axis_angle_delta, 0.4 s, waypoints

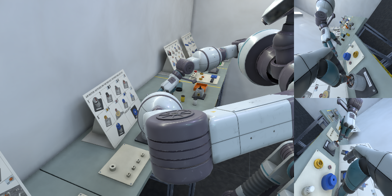R 508 -378 119, 43 -7 -90, 51 85 17, 119, tips 21 -14 152, 30 130 154, 6 130 154. L 554 -161 113, 42 -29 -86, 28 94 -18, 0, tips 21 -49 153, 25 -68 155, 9 -55 79. Camera 529 755 684, 5 -90 -44, -100 -6 2

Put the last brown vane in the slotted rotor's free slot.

right position: 0.0 0.0 0.0; thumb: 0.0 0.0 0.0; index: 0.0 0.0 0.0; middle: 0.0 0.0 0.0
left position: 0.0 -0.1 -0.9; rotation: -0.04 -0.32 0.95 1.6; thumb: 0.1 -0.7 -0.2; index: 0.1 0.7 -0.2; middle: 0.0 0.0 0.0
